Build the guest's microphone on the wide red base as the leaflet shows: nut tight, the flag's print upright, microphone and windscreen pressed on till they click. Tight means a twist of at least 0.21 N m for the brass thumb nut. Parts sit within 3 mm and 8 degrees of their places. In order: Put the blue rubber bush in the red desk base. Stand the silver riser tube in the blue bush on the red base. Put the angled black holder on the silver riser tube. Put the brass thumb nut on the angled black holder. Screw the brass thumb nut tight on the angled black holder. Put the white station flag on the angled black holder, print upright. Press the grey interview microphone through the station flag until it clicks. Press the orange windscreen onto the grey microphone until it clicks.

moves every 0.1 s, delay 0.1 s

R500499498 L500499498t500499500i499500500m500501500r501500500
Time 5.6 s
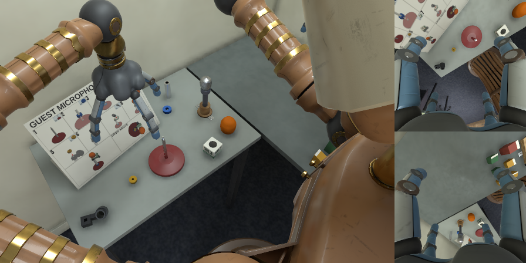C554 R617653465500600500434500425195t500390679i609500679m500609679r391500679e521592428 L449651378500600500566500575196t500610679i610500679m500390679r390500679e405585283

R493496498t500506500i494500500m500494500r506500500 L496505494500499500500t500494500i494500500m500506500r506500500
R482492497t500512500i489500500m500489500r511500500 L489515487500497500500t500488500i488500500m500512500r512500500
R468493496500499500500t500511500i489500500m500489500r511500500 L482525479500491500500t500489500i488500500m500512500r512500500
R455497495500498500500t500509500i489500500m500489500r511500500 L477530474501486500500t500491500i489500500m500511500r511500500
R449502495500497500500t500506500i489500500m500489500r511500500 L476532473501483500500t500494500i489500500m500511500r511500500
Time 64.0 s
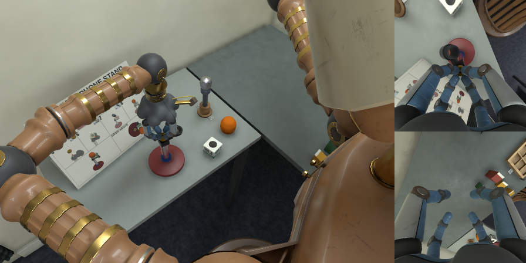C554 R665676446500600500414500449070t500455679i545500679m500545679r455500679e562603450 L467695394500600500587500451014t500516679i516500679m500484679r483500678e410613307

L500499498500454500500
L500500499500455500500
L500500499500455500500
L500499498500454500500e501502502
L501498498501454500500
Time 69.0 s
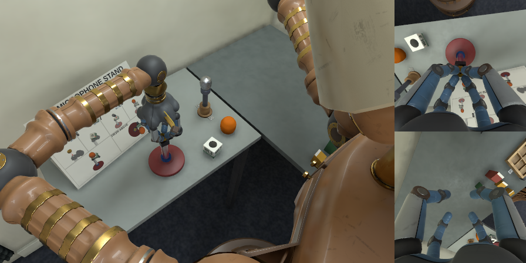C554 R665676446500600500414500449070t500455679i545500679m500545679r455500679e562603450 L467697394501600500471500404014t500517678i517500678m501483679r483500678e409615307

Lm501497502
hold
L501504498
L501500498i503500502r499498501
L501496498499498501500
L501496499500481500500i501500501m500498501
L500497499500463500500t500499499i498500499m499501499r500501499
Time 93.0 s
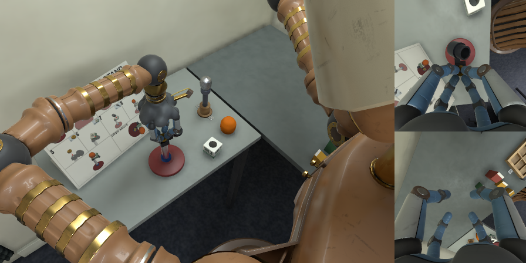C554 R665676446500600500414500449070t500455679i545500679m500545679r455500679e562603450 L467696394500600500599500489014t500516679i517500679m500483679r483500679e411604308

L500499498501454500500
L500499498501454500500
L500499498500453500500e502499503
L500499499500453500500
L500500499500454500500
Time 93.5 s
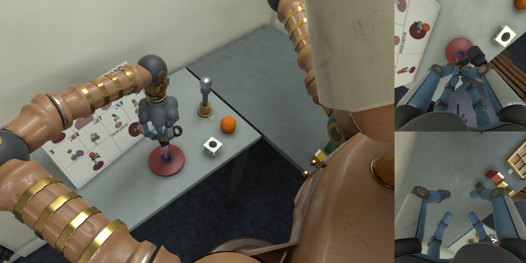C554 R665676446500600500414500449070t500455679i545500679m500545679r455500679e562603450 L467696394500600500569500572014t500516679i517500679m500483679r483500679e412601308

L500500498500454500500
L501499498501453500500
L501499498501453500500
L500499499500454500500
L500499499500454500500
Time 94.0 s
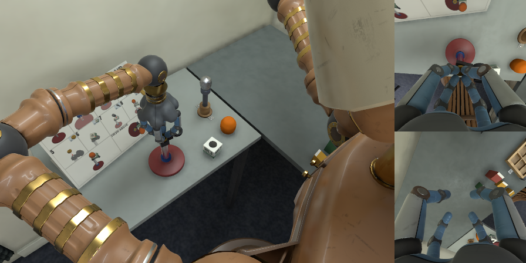C554 R665676446500600500414500449070t500455679i545500679m500545679r455500679e562603450 L467696394500600500486500599014t500516679i517500679m500483679r483500679e413596309

L500499499500454500500
L500499498500453500500
L501500498500456500500
L501507498500474500500
L500512499500495500500
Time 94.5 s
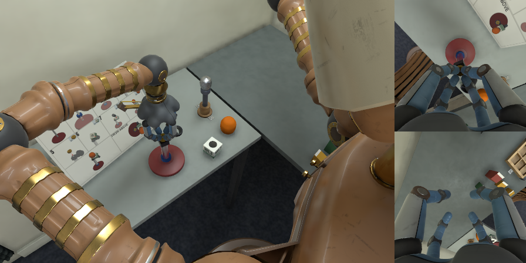C554 R665676446500600500414500449070t500455679i545500679m500545679r455500679e562603450 L467697394499600500421500561014t500516679i517500679m500483679r483500679e415592310

L499510499500519500500t500501500
L499510499500539500500
L499510499500547500500
L499510499500548499500r499497501
L499510498500548499500t500503501i500505501m505500500r499496501
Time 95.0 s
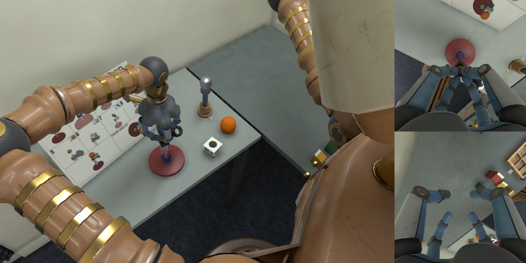C554 R665676446500600500414500449070t500455679i545500679m500545679r455500679e561603450 L467698394500600500474500596012t500515678i517495679m495483678r484505678e414596309

L500510498500548500500r499494501
L500510498500549501500t500504502i500507501m507501500r500493501
L500510498500549500500m508501501
L499510499500548500500t500503502i499509501
L499510499500548500500i499511501r497491502
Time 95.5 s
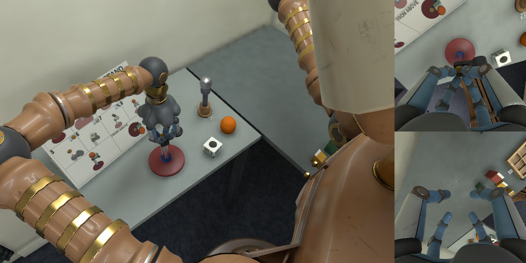C554 R665676446500600500414500449070t500455679i545500679m500545679r455500679e561603450 L467698394500600500560500580014t500518679i516491678m494485678r485504678e412601309

L499510500500549500500i500513501m510499501r497490502
L499510500500549499500i500514501m511499501
L499510499500548499500i500515500r497488501
L499510499501548500500t500499500i499516500m512500501r497488502
L501510500501536499500t500498499i499517500m513498501r496488502
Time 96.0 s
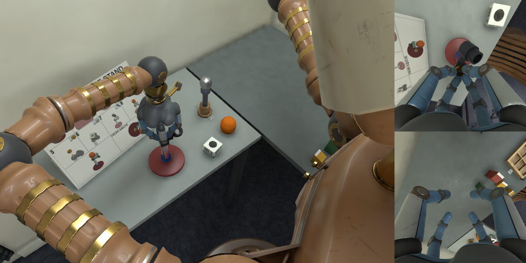C554 R665676446500600500414500449070t500455679i545500679m500545679r455500679e561603450 L467698394500600500600500502016t500520680i516495679m498485679r484501678e411604308

L501510499500517499500i500517500m512498501
Lt500498499i500516499m513498500r497489501
Lt500498499i500515499r498489501
Lm510498500r498489501
L500503499t500505499i506502500m509492501r491490502
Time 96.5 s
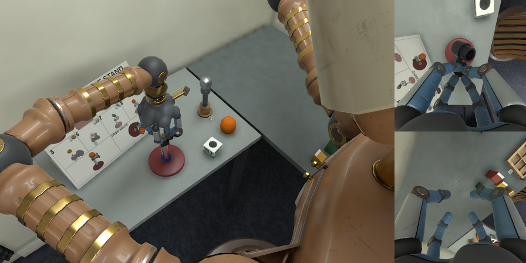C554 R665676446500600500414500449070t500455679i545500679m500545679r455500679e561603450 L467698394500600500599500489016t500517679i517512678m502482678r484499678e411605309

L500491500t500512499i511496500m508486500r483491501
L500486499500499500500t500513499i510489500m502486500r487502500
L500490497501494500500t500507500i507489500m493494500r494508499
L501501497501494500500t500501501i503492501m491499501r500508500
L500509498r502505500
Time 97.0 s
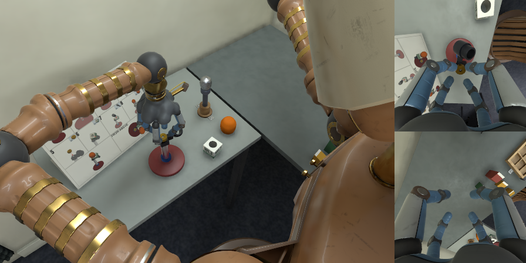C554 R665676446500600500414500449070t500455679i545500679m500545679r455500679e562603450 L467695394500600500600500495040t500529678i528501678m503470679r470497679e411603308

L500513499m497502500
L500513499r501501500
L500508499
hold
hold
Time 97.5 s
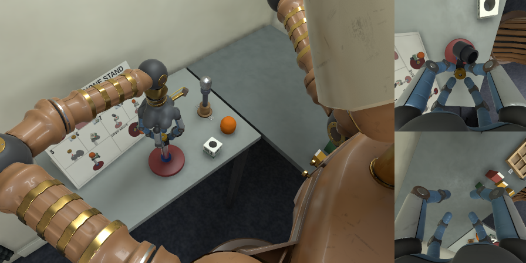C554 R664676446500600500414500449070t500455679i545500679m500545679r455500679e562603450 L467700394500600500600500495037t500528679i528500679m500472679r472500679e411605309

Lt500499500i499500500r501500500
L500500499t500495500i494500500m500505500r506500500
L500501499t500495500
Lt500495500i494500500m500505500r506500500
Lt500495500i494500500m500506500r506500500
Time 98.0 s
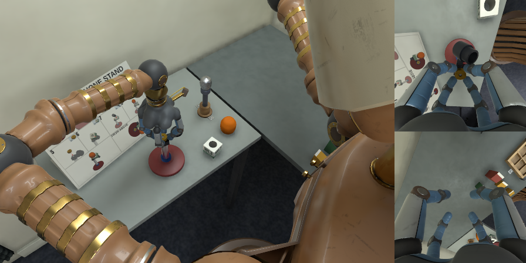C554 R664676446500600500414500449070t500455679i545500679m500545679r455500679e562603450 L467700394500600500600500495028t500524679i523500679m500476679r476500680e411606309

Lt500499500i499500500m500506500r501500500
Lt500495498i492500496m500507497r508500496
L500502498t500488492i481500488m500518489r520500488
L500503498t500480488i471500482m499527482r530500482
L500502498500505500500t500479487i470500480m500529480r531500480
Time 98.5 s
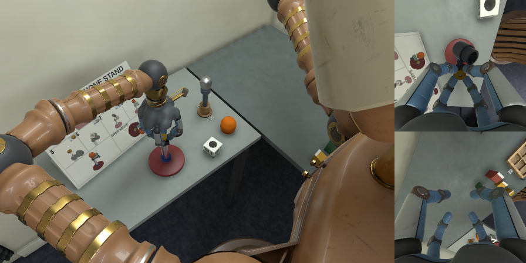C554 R665676446500600500414500449070t500455679i545500679m500545679r455500679e562603450 L467701394500600500600500495024t500522678i521500678m500479678r478500679e411606309

L500501498500510500500i471501482m500528482
L500501498500514500500m501528482
L500501498500517500500m502528482r530498481
L500501498500519500500i472504482m503528482r530496481
L500501498500519500500
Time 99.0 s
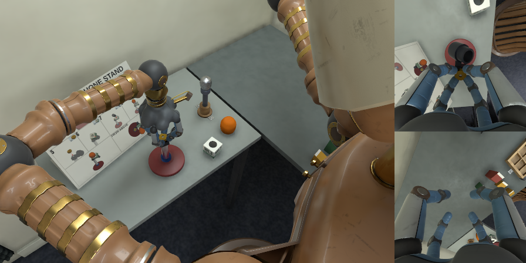C554 R665676446500600500414500449070t500455679i545500679m500545679r455500679e562603450 L467701394500600500595500469023t500521678i520496678m497479678r478504679e411607309

L500501498500518500500i472508482m506528482r530493481
L500501498500517500500
L500501498500514500500i471511482m508527483r530490481
L500501498500512500500
L500500498500509500500i472513482m510527483r529488482
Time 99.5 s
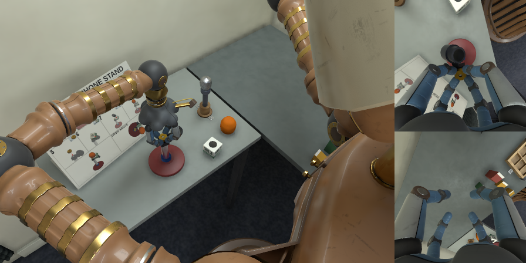C554 R665676446500600500414500449070t500455679i545500679m500545679r455500679e562603450 L467701394500600500582500443022t500521678i520495678m496480677r479504678e411608308

L500500498500505500500
L500500498500503500500i472513482m511527483r529488482
hold
L500500498500502500500t499481489m512527483r528488482
hold
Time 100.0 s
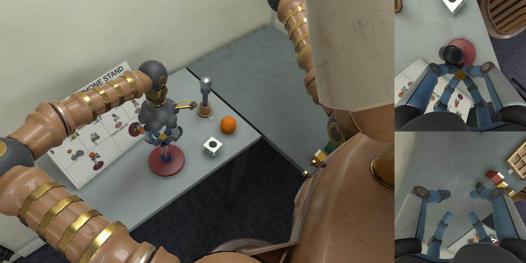C554 R665676446500600500414500449070t500455679i545500679m500545679r455500679e562603450 L467701394500600500580500440022t500521678i520499678m497480678r480502678e411608308

hold
L500498499t500490495i485504492m504514492r515496492
L500496499t500499500i500499500m499500500r500501500
Lt500501500i501499500m499499500r499501500
L500497498500498500500t500501500i501500500m499499500r499500500
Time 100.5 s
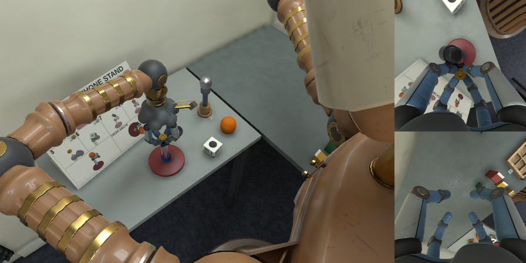C554 R664676446500600500414500449070t500455679i545500679m500545679r455500679e562603450 L467700394500600500579500439025t500522679i522499679m497478678r478502679e411608308

L500499498500484500500t500502499i501501499m500499499r499500499
L500500499500469500500t500502499i502501499m500498499r498500499
L500499499500463500500t500504499i503500499m500496499r496500499
L501498498501465500500t500502500i503499500
L501498498501479500500m500498500
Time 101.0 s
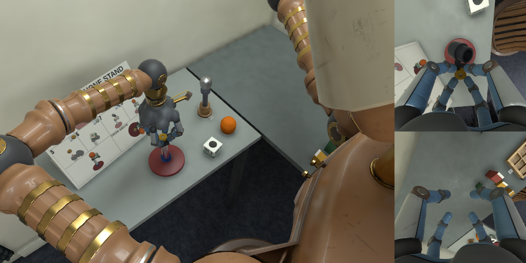C554 R665676446500600500414500449070t500455679i545500679m500545679r455500679e562603450 L467700394500600500600500491033t500526678i526499678m497474677r474502678e411606308

L500499499500493500500t500501500i502500500m501499501r498499500
Lt500501501m502499502r499499501
Li502501500m502498501r499499501
L500499498t500499501i499501501m502501501r501499501
Lt500495500i497501501m501505500r504499500
L500500498t500495500i496500500m501505500r505499500
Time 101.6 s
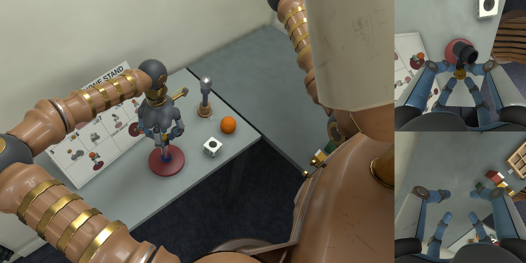C554 R665676446500600500414500449070t500455679i545500679m500545679r455500679e562603450 L467700394500600500600500494035t500527679i527500679m499473679r473501679e411605308

L500500499t500495500i495500500m501506500r505500500
Lt500499500i495500500m500505500r505500500
Li495500500m501500500r502500500
Lt500495498i494500497m500506497r506500497
L500502499t500486493i484500490m500518490r517500490
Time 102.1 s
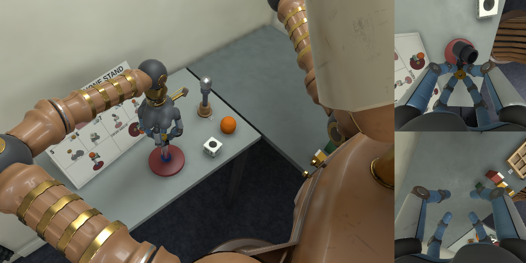C554 R665676446500600500414500449070t500455679i545500679m500545679r455500679e562603450 L467700394500600500600500494027t500523679i522500680m500477679r477500679e411606309

L500503498500501500500t500479489i474500483m500528483r527500483
L500502498500505500500t500478487i471500482m501530481r530500481
L500501498500510500500t500479488i472501483r529499482
L500501498500514500500
L500501498500517500500i473503483m503530481
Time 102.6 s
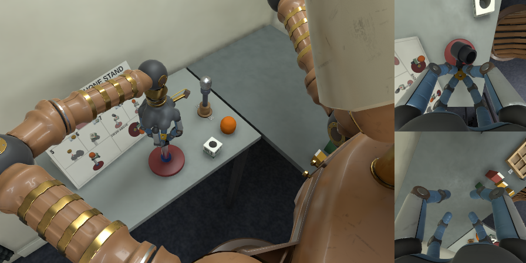C554 R665676446500600500414500449070t500455679i545500679m500545679r455500679e562603450 L467701394500600500598500481023t500521679i520497678m497479678r478502678e411606309

L500501498500519500500m505530481r529496482
L500501498500519500500i474506484
L500501498501518500500i473508484m509530482r529493482
L500501498501517500500i473510483r528491482
L500501499500515500500m511529482r528489483
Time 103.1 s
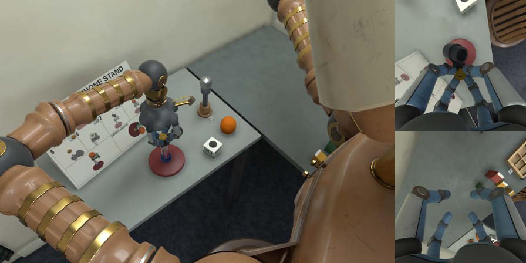C554 R664676446500600500414500449070t500455679i545500679m500545679r455500679e562603450 L467701394500600500587500450022t500521678i521495678m494480678r480506678e411607308

L500501499500512500500i472512482r527487483
L500501499500509500500i472513482m513528482
L501501498500506500500
Li473515482m514527482
L500501499500502500500t499479488i472511482m515528482
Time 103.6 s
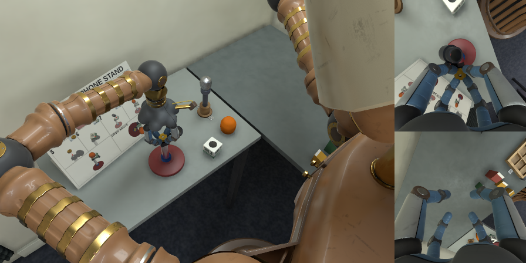C554 R664676446500600500414500449070t500455679i545500679m500545679r455500679e562603450 L467701394500600500580500439021t500521679i521498678m494480678r480502678e411608308

hold
L501501499500502500500t499479488m516528482r526490483
hold
Lt499479487i473509482m510528482r527490483
L501500498t499484491i479507487m506522487r521493488
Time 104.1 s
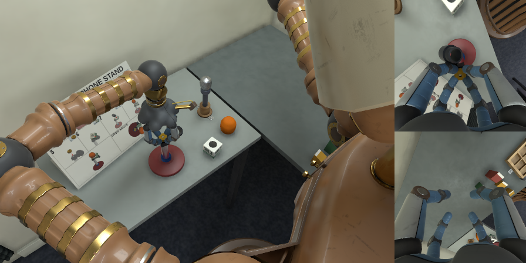C554 R664676446500600500414500449070t500455679i545500679m500545679r455500679e562603450 L467701394500600500579500439021t500521678i521500678m500480678r480501678e411608308

L501498498t500495497i492502496m502508496r507498496
L500496499500499500500t500501500i501500500m499500500r500501500
L500495499500488500500t500501500m500499500r499500500
L501495498500477500500t500501500i501500500m500499500r499500500
L501493498500473500500t500501499i502500499m500498499r499500499
L500493498500475500500t500505499i506500499m500494499r495500499
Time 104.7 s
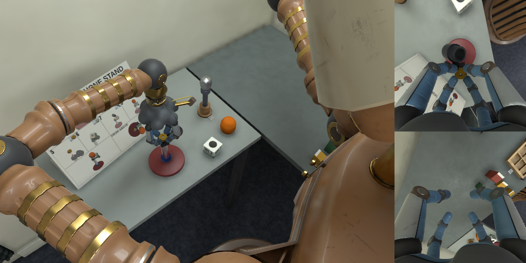C554 R665676446500600500414500449070t500455679i545500679m500545679r455500679e562603450 L467699394500600500592499460027t500523679i523500679m500477679r477501679e411606308

L500496499500480500500t500511500i512500500m500487499r488499500
L500499499500484500500t500515501i516500501m500483501r483499501
L500499499501486500500t500517500i518500501m500482501r481499501
L500499498501486500500t500518500i519500501m500482501r481500501
L500499498500487500500t500517500i515500500m500485500r485500500
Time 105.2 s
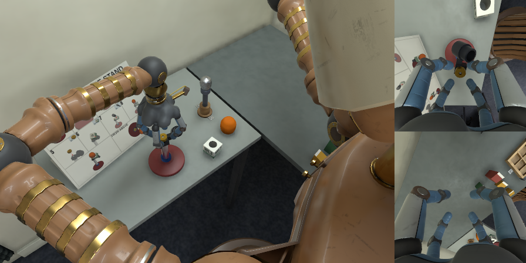C554 R664676446500600500414500449070t500455679i545500679m500545679r455500679e562603450 L467698394500600500600500494061t500539678i541500678m500459679r459500679e411604308

L502499500500488500500t500518501i510500500
L503499501500491500500t500517502
L503500502501495500500t500515502
L502500502501496500500t500512502
Lt500510502
